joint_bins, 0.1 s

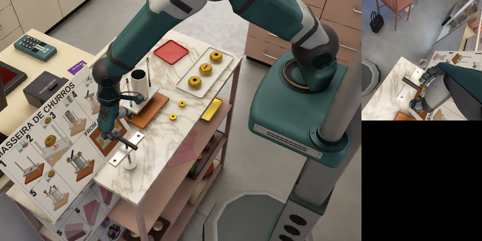R joints -37 46 94 35 -41, 479 304 229, -5 -54 -84, 21 82 -54, 50, tips 15 14 124, 21 80 125, 4 80 125. Torso joints 938. Base. Camera -27 812 1135, 32 -53 -78, -86 -51 0

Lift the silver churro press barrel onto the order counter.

132 123 134 123 135 148 128 128 128 128 128 128 128 129 128 128 128 128 128
